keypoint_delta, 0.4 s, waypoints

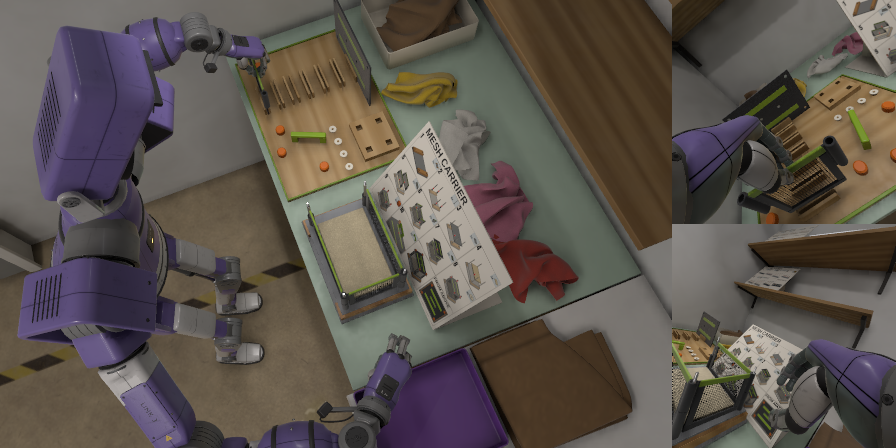R 50 1179 157, 10 84 54, 55 -50 67, 34, tips 15 23 124, 24 71 125, 6 71 125, -10 40 66. L -277 1243 904, 1 100 1, -94 2 -34, 0, tips 15 -42 124, 25 -55 125, 6 -55 125, -10 -40 61. Base. Camera 1414, -5 94 35, 100 5 0

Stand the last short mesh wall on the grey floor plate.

R500500500498502497503497503t500499500i500500500m500500500r500500500 L544475419509500519511498514t507459473i493522488m498520487r500499497 B499500500
